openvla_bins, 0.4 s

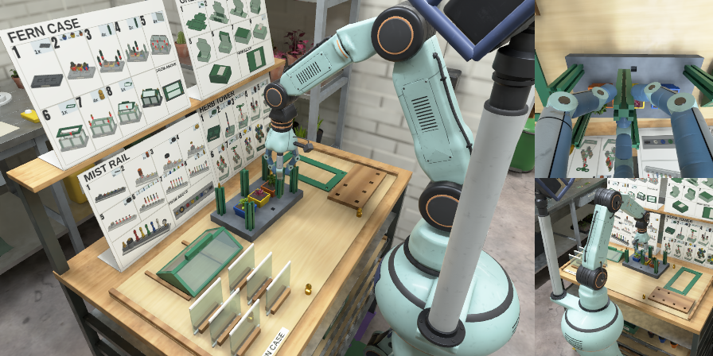R 41 -17 1149, 1 82 57, -92 23 -32, 19, tips 0 -18 147, 15 9 147, -15 8 146. Base. Camera 810, 0 -82 -57

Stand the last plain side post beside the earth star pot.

115 143 134 128 128 128 8 128 126 129 131 129 130 125 130 129 128 128 128
